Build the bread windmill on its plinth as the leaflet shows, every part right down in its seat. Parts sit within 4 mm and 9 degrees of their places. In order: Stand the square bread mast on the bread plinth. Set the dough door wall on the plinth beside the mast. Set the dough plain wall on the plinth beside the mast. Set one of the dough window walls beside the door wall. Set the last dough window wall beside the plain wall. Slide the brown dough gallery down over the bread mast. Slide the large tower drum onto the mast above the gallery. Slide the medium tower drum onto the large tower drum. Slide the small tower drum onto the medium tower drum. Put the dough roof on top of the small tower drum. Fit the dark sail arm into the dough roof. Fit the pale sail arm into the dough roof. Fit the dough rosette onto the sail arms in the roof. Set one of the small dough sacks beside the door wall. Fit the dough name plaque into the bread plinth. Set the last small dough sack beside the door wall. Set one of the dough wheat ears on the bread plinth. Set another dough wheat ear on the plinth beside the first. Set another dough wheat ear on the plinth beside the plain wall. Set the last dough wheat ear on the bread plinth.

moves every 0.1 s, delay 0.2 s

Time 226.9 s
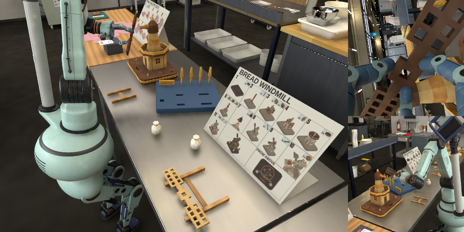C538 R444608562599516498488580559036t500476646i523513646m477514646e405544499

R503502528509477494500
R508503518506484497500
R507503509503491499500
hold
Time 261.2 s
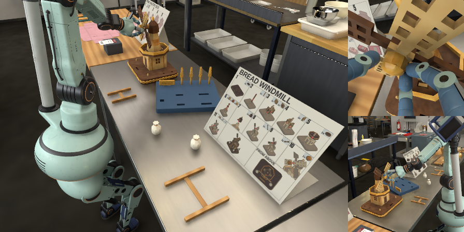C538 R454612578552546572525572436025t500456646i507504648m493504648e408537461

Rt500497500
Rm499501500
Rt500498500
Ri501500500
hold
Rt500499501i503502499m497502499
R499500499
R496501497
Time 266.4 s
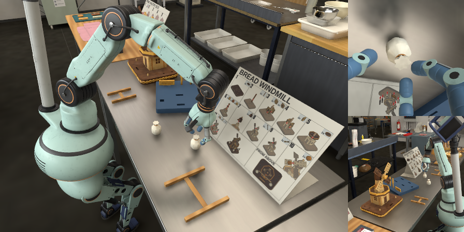C538 R521654422489596525463473589038t500453646i515509646m485509646e459560447

Ri509505501m491505501
Ri510505501m491505501
Ri510506501m490505501
Ri510506500m491505500
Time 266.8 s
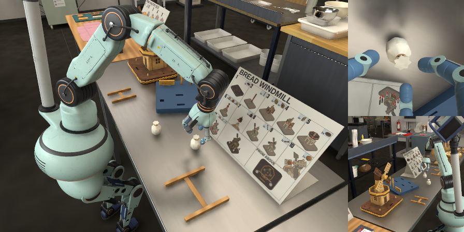C538 R521654422489596525463473589050t500455647i523514646m476514646e459560447

Ri509506500m491505500
Ri507504500m493505500
hold
hold
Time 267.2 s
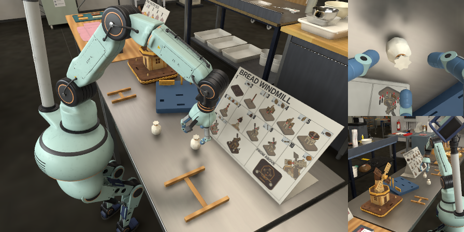C538 R521654422489596525463473589067t500454647i535520647m466519647e459560447

R499511500t500505500i495497500m505497500
R499521500500499500500i496497500m505497500
R500522500t500505500i495497500
R501519500t500505500i495497500m505497500
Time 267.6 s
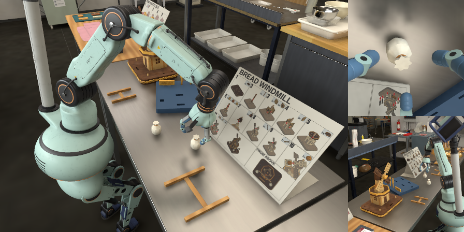C538 R521656422489596525463473589072t500455647i538522647m462522647e460560447

R500517501t500505500i495497500m505497500
R500514501t500505500i495497500m505497500
R500509500t500505500i495497500m505497500
R500506500t500506500i495497500m505497500
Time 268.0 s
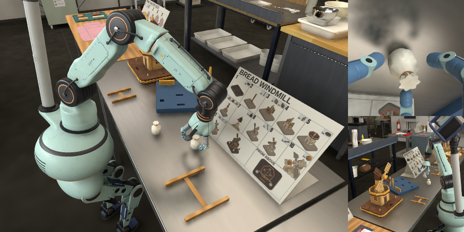C538 R521665422489596525462473589058t500462647i532518647m469518647e463563446

Rt500505500i495497500m505497500
R500501500t500505500i495497500m505497500
Rt500505500i495497500m505497500
Rt500505500i495497500m505497500
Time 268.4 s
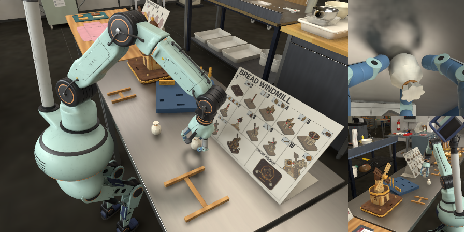C538 R521668423489596525462473589044t500469647i526515647m475515647e464564446

Rt500505500i499500500m501499500
Rt500503499i496498498m504497498
Ri495497497m505497497
hold
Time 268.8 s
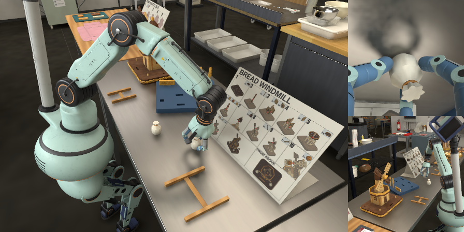C538 R521668422489596525462473589037t500473647i523513648m477513648e464564445

R500498500
R500496500i496498499m504498499
R500492500
R500488500
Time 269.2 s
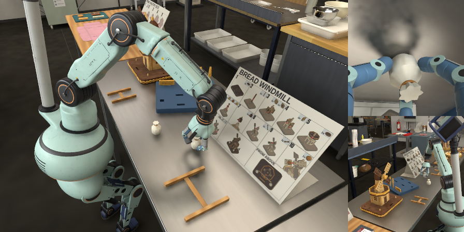C538 R521667422489596525462473589035t500473647i522512646m478512646e464564446

R500487500
R500486500
R500480500
R500476500
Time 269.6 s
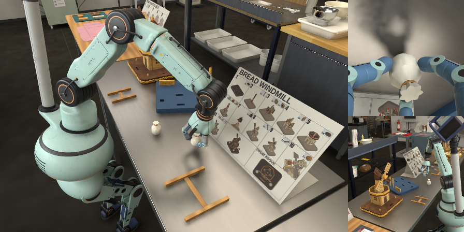C538 R521662423489596525462473589035t500473647i522512647m478512647e462562446

R500484500
hold
hold
R500500500
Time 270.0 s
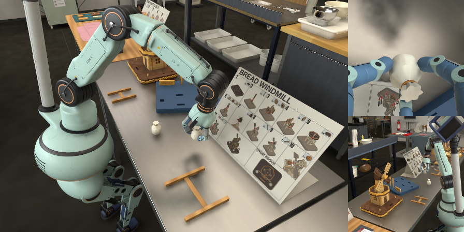C538 R521655423489596525462473589035t500473647i522512646m479512647e460560447

hold
B501503500
B504509500
B506515500
B508521500
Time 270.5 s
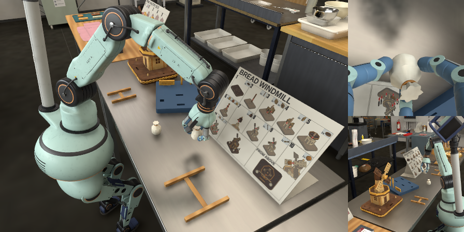C538 R521655423489596525462473589035t500473647i522512646m479512647e459560448

B510526500
B512529500
B513532500
B514534500
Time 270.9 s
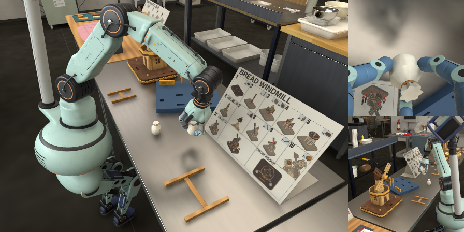C538 R517655431489596525462473589035t500473647i522512646m479512647e456560456

B514535500
B514534499
B513531499
B511529500
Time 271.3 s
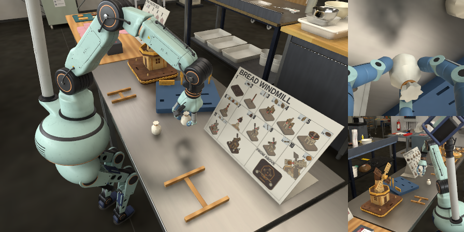C538 R511655446489596525462473589035t500473647i522512646m479512647e449560471

B510525500
B508520500
B506514500
B504509500
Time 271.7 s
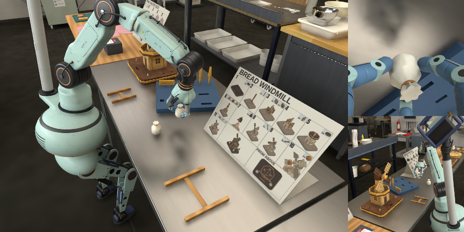C538 R505655459489596525463473589035t500473647i522512646m479512647e444560484

hold
R500500499
hold
hold
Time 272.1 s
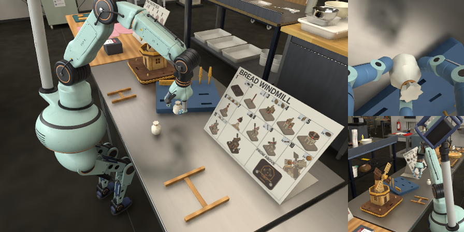C538 R504655463489596525463473589035t500473647i522512646m479512647e442560488

hold
hold
hold
R490493507500505500500
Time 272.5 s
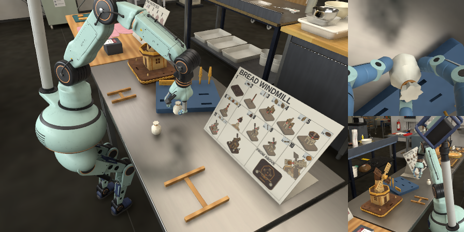C538 R504655463489596525463473589035t500473647i522512646m479512647e442560488

R481486517499511500500
R475485531499513500500
R475490543500512500500
R476493550500511500500
